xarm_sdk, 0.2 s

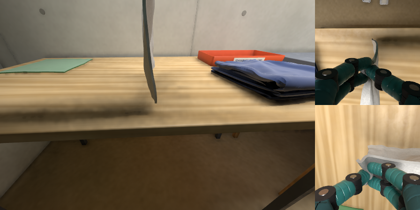R 629 8 293, 17 1 -98, -98 -7 -18, 0, tips 0 -5 145, 12 8 145, -12 7 147. L 400 3 292, 0 -7 -100, 0 100 -7, 0, tips 0 6 144, 12 -2 146, -12 -6 145. Base. Head 0 32. Camera 188 0 155, 85 0 -53, 0 -100 0
right.set_servo_cartesian([628.8, 7.6, 293.5, -169.9, 0.0, -85.8])
right.set_gripper_position(0)
right.move_thumb(0.0, -4.6, 145.1)
right.move_index(11.5, 7.6, 145.4)
right.move_middle(-11.5, 6.9, 146.9)
left.set_servo_cartesian([399.7, 3.1, 291.8, -175.8, 0.0, 180.0])
left.set_gripper_position(0)
left.move_thumb(0.0, 6.4, 144.1)
left.move_index(11.5, -1.8, 145.6)
left.move_middle(-11.5, -6.0, 144.5)
base.move(0.0, 0.0, 0.0)
head.move(0.1, 32.0)

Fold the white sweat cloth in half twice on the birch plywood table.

right.set_servo_cartesian([628.9, 7.6, 293.5, -169.9, 0.0, -85.9])
right.move_thumb(0.0, 24.2, 125.1)
right.move_index(11.5, -14.4, 134.1)
right.move_middle(-11.5, -19.5, 132.7)
left.set_servo_cartesian([399.3, 3.0, 291.7, -175.8, 0.0, 180.0])
left.set_gripper_position(3)
left.move_thumb(0.0, -20.2, 126.1)
left.move_index(11.5, 20.1, 132.8)
left.move_middle(-11.5, 13.0, 134.3)
